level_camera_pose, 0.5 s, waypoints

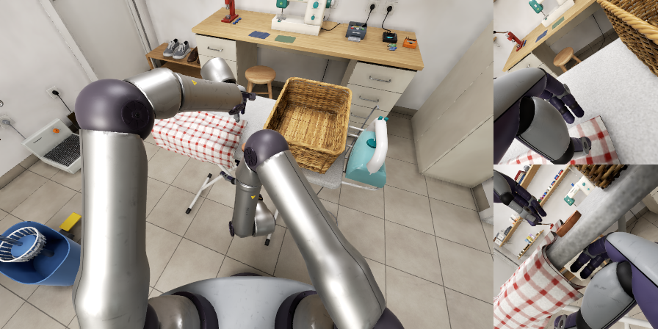R -60 619 462, -80 11 59, 59 -1 81, 67, tips 16 10 137, 26 93 138, 6 94 137, -16 94 134. L -29 491 613, 1 100 3, -23 3 -97, 30, tips 16 -29 137, 25 -75 138, 5 -75 138, -14 -75 134. Camera 1436, 0 79 61, 100 0 0
R485655366420511559559499581067t500500500i500500500m500500500r500500500 L493623403501600503477503403030t500500500i500500500m500500500r500500500

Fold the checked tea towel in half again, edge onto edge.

R478654370420510559559500581068 L493623404501600504477504403030
